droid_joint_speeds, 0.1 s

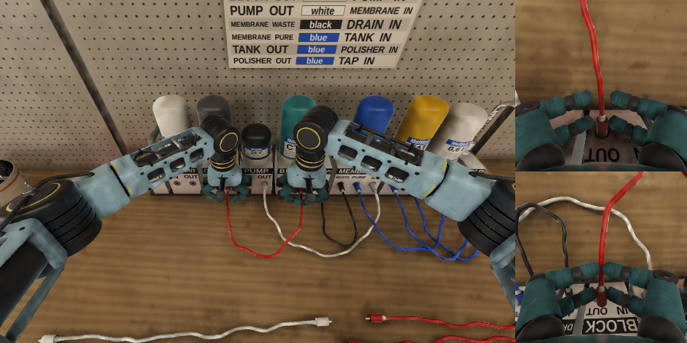R joints 74 30 -76 89 74 -95 -30, 511 -109 90, 3 0 -100, 6 100 0, 2, tips 19 -9 109, 19 9 109, -19 13 108, -19 -13 109. L joints 71 18 -77 69 69 -89 -42, 555 81 44, 3 1 -100, 2 100 1, 18, tips 19 18 109, 19 -17 109, -19 -17 109, -19 18 109. Torso joints 706. Base. Head 0 45. Camera 136 0 569, 71 0 -71, 0 -100 0

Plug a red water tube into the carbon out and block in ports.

[0.00, 0.00, 0.00, 0.01, 0.00, 0.00, 0.01, 1.00, 0.000, 0.000, 0.000, 0.000, 0.000, 0.000, 0.000, 0.000, 0.000, 0.000, 0.000, 0.000, 0.00, 0.00, 0.00, 0.01, 0.00, 0.00, 0.01, 0.82, 0.000, 0.000, 0.000, 0.000, 0.000, 0.000, 0.000, 0.000, 0.000, 0.000, 0.000, 0.000, 0.000, 0.000, 0.000, 0.00, 0.00, 0.00]
